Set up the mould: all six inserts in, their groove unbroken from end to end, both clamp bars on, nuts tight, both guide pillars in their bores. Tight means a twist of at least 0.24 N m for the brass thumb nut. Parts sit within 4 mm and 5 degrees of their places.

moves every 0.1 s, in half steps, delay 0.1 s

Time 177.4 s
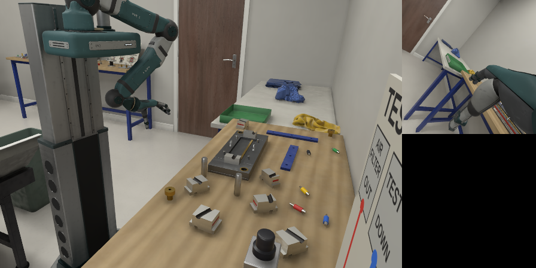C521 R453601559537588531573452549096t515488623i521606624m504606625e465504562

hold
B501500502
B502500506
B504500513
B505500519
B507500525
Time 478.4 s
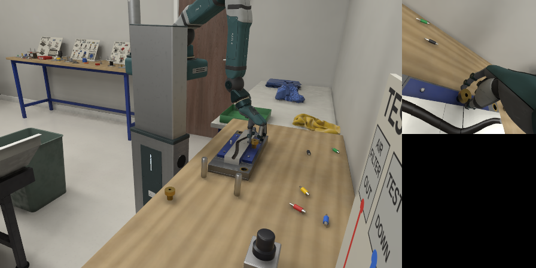C521 R558602505500600500568500427006t500532625i529561626m507545569e529461530

Rt512507498i492493496
Rt513508497i492492496
Rt513509497i493491496
Rt513511497i494490497
Rt511512497
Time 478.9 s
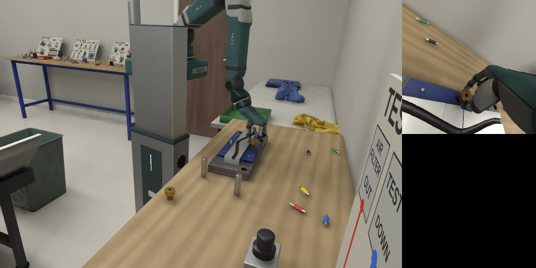C521 R558602505500600500568500427014t509527625i519566625m507545569e529461530

Rt506500500i497501500
Rt503498499i498503500
Rt503496499i499505500
Rt499497500i501504500
Rt492499500i508501500
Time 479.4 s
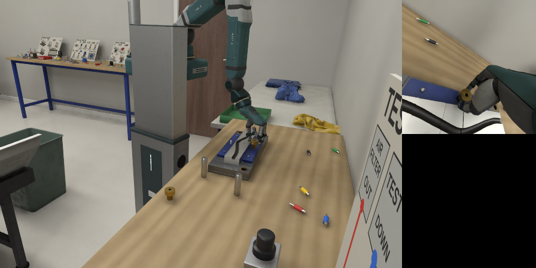C521 R558602505500600500568500427020t516523624i515571625m507545569e529461530

Rt484504500i514496500
Rt482508500i516492500
Rt488509500i511491500
Rt498510500i502491499
Rt507512500i495489498
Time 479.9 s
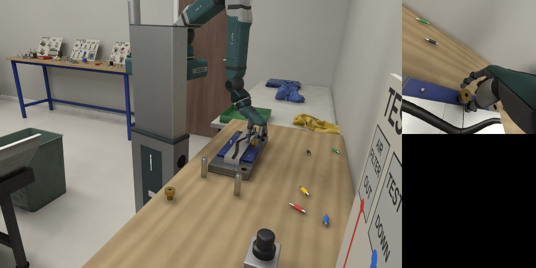C521 R558602505500600500568500427010t496529625i533563626m507545569e529461530

Rt510513499i493488497
Rt510507500i494491498
Rt511506500i494492497
Rt512506499i493492496
Rt513507498i493493496
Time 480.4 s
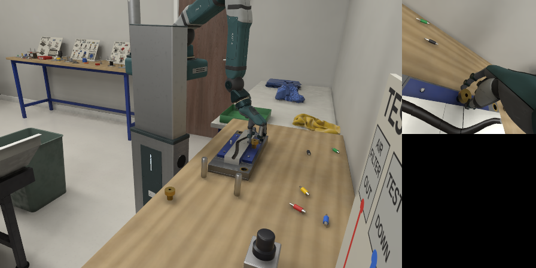C521 R558602505500600500568500427006t500532625i529562626m507545569e529461530

Rt513507498i492492497
Rt513508498i492492497
Rt513510497i493491497
Rt512512497i495490497
hold
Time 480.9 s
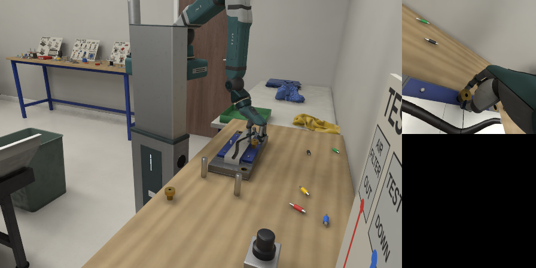C521 R558602505500600500568500427014t510526625i518566626m507545569e529461530

Rt505499500i498502500
Rt503496499i499505500
Rt501496500i499505500
R500500500t495498500i505503500
Rt487501500i512498500
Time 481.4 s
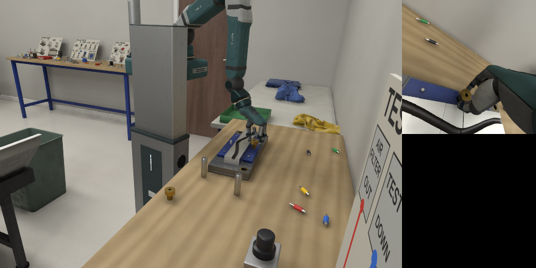C521 R558602505500600500568500427021t515522625i515571626m507545569e529461530

Rt482507500i517493500
Rt484509499i514491499
Rt494510499i506491499
Rt504512499i497490498
Rt510512500i493488498
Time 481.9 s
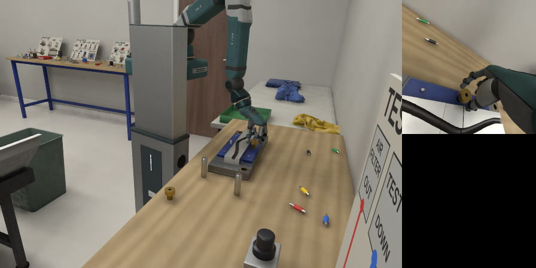C521 R558602505500600500568500427007t496532624i533562625m507545569e529461530

Rt511507500i494491498
Ri494492498
Rt511506499i494492497
Rt511506499i492493497
Rt512507498i492493496
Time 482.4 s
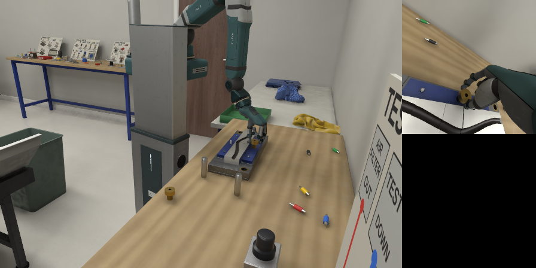C521 R558602505500600500568500427007t501531625i529562626m507545569e529461530

Rt513508498i492492497
Rt513509497i493491497
Rt512511497i493490497
Rt511512497i496489497
Rt505500500i497501500
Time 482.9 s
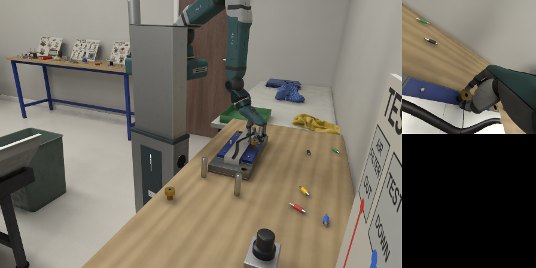C521 R558602505500600500568500427015t512526625i516567626m507545569e529461530

Rt503497500i499504500
Rt502496500i500505500
Rt497497499i502503499
Rt489500500i509500500
Rt483505500i515495500
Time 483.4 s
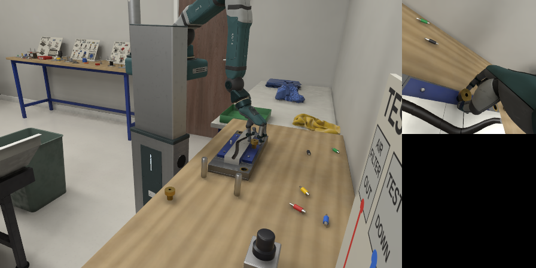C521 R558602505500600500568500427021t514522625i516571625m507545569e529461530

Rt483509500i516492500
Rt490510499i509491499
Rt500511500i500490499
Rt508512500i494489498
Rt510511499i493489497
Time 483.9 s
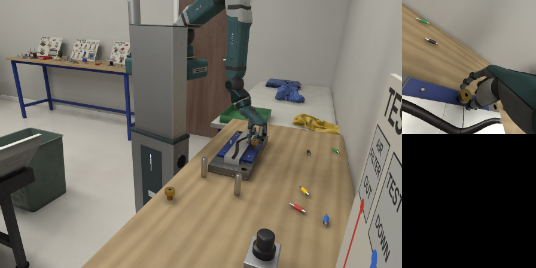C521 R558602505500600500568500427004t497533624i532561625m507545569e529461530

Rt510506500i494491497
Rt511505500i494492497
Rt512505499i493492497
Rt513506499i493493497
Rt514507498i493492497
